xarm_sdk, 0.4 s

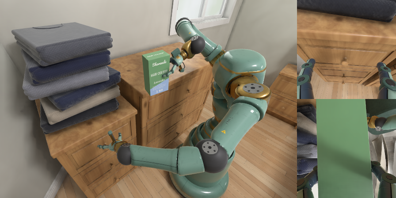R 391 95 511, 75 44 -50, -50 86 0, 48, tips 0 -31 96, 0 27 97. L 586 247 250, 61 -60 -52, -70 -72 1, 83, tips 0 50 96, 0 -49 97. Camera 400 578 762, 6 -78 -63, -100 -9 3
right.set_servo_cartesian([390.7, 94.5, 511.5, -179.9, 59.9, -149.6])
right.set_gripper_position(486)
right.move_thumb(0.0, -31.2, 96.1)
right.move_index(0.0, 27.3, 96.7)
left.set_servo_cartesian([586.1, 247.1, 249.8, 179.4, -59.0, -43.7])
left.set_gripper_position(850)
left.move_thumb(0.0, 49.6, 96.4)
left.move_index(0.0, -49.3, 96.7)

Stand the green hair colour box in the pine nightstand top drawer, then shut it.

right.set_servo_cartesian([390.1, 105.3, 511.3, -179.8, 60.0, -149.5])
right.set_gripper_position(334)
right.move_thumb(0.0, -1.2, 87.4)
right.move_index(0.0, -13.2, 76.7)
left.set_servo_cartesian([590.3, 246.6, 243.6, 180.7, -60.1, -45.5])
